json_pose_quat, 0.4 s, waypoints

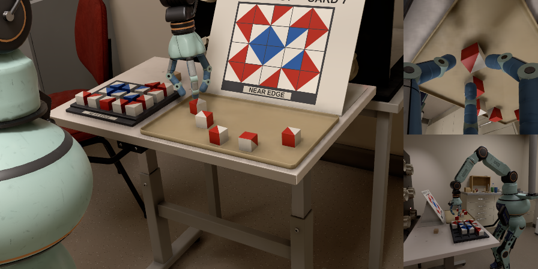R 508 -9 785, -8 -12 -99, 23 -97 10, 45, tips 0 -30 146, 26 15 146, -26 15 147. Base. Camera -538 -780 1312, 72 52 -45, 55 -83 -9
{"arm": {"position": [0.508, -0.009, 0.785], "rotation": [0.057, 0.991, 0.116, -0.045], "gripper": 0.045, "thumb": [0.000, -0.030, 0.146], "index": [0.026, 0.015, 0.146], "middle": [-0.026, 0.015, 0.147]}, "base": [0.000, 0.000, 0.000]}

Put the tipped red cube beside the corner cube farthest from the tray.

{"arm": {"position": [0.506, -0.015, 0.780], "rotation": [0.004, 0.975, 0.223, -0.005], "middle": [-0.026, 0.015, 0.146]}}
